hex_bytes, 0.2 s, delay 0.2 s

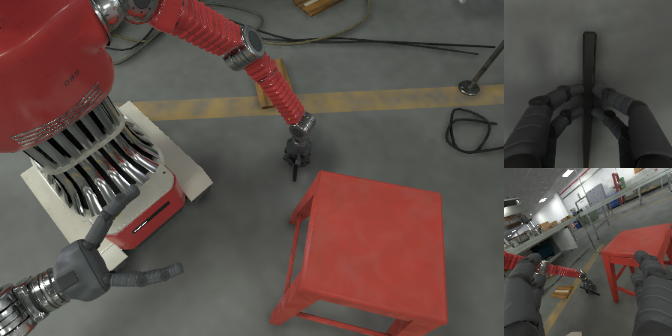R -182 510 168, 82 7 56, 49 41 -77, 126, tips 18 -74 147, 18 74 147, -18 74 147, -18 -74 147. L 142 1117 655, 0 100 0, -99 0 15, 10, tips 19 13 146, 18 -13 146, -18 -13 146, -18 13 146. Camera 1131, -3 87 49, 100 3 0

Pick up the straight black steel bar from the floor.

800800800800800800000800800800800800800800800800800800800801800792800800800FFF800800800800800800800800800800800800
